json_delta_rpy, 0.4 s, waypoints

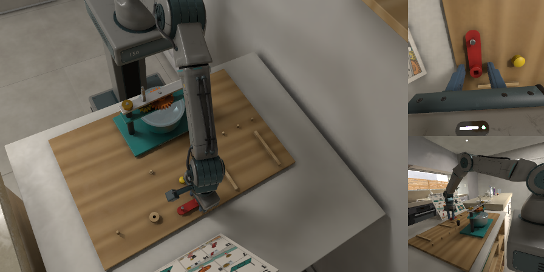R 702 -109 32, 0 0 -100, -100 -3 0, 42. Base. Camera 927 -333 954, -38 33 -87, 50 86 11

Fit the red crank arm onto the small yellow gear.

{"arm": {"position": {"x": 0.1, "y": 0.0, "z": -5.1}, "rotation": {"roll": 0.0, "pitch": -0.1, "yaw": 0.0}}}
